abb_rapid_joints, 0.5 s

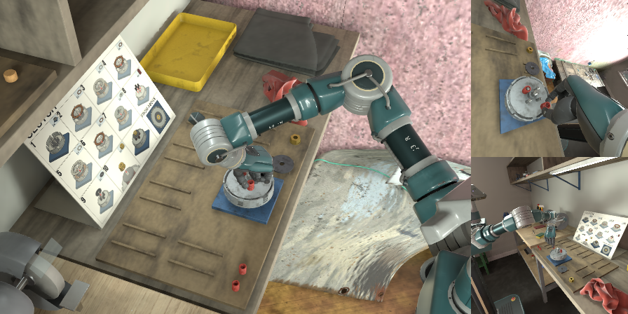R joints 119 41 -126 90 -75 112 -13, 502 -285 115, 0 0 -100, -62 -78 0, 4, tips 15 33 125, 16 59 126, 7 44 67, -10 42 59, -22 41 53. Torso joints 624. Base. Camera 246 504 1084, 24 -64 -73, -94 -35 0
MoveAbsJ [119.1,40.6,-125.8,89.8,-75.3,111.7,-12.6], vmax, fine, tool0;
g_MoveTo 3.9;
Set_thumb [15.1,32.5,124.6];
Set_index [15.6,59.2,126.0];
Set_middle [6.7,43.7,66.6];
Set_ring [-10.3,41.7,58.8];
Set_little [-21.6,40.8,53.1];
Set_torso [624.4];
Set_base [0.0,0.0,0.0];

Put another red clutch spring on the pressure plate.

MoveAbsJ [120.4,42.3,-127.5,89.1,-76.3,111.8,-14.5], vmax, fine, tool0;
g_MoveTo 0.0;
Set_thumb [15.3,40.1,122.7];
Set_index [16.7,51.8,123.9];
Set_middle [6.6,43.6,66.3];
Set_ring [-10.0,41.5,59.1];
Set_little [-21.0,40.3,53.4];
Set_torso [626.0];
Set_base [0.1,0.1,0.0];
